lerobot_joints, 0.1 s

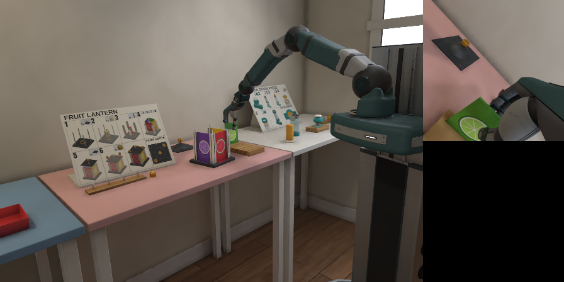R joints 74 56 73 14 -7, 268 -683 112, -6 -3 -100, 36 -93 0, 21, tips 15 29 124, 22 65 125, 4 65 125. Torso joints 691. Base. Camera 880 802 437, -31 -92 -24, -94 33 -4
{"j1.pos": 73.9, "j2.pos": 55.7, "j3.pos": 73.2, "j4.pos": 13.9, "j5.pos": -6.5, "grip.pos": 22, "thumb_x.pos": 15.1, "thumb_y.pos": 28.7, "thumb_z.pos": 124.3, "index_x.pos": 21.5, "index_y.pos": 64.7, "index_z.pos": 125.3, "middle_x.pos": 3.9, "middle_y.pos": 64.7, "middle_z.pos": 125.2, "t1.pos": 690.5, "forward.pos": 0.0, "left.pos": 0.0, "turn_left.pos": 0.0}

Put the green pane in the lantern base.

{"j1.pos": 73.9, "j2.pos": 55.7, "j3.pos": 73.2, "j4.pos": 13.9, "j5.pos": -6.5, "grip.pos": 12, "thumb_x.pos": 15.1, "thumb_y.pos": 33.8, "thumb_z.pos": 124.3, "index_x.pos": 21.5, "index_y.pos": 59.7, "index_z.pos": 125.3, "middle_x.pos": 3.9, "middle_y.pos": 59.7, "middle_z.pos": 125.2, "t1.pos": 690.5, "forward.pos": -0.1, "left.pos": 0.0, "turn_left.pos": 0.0}
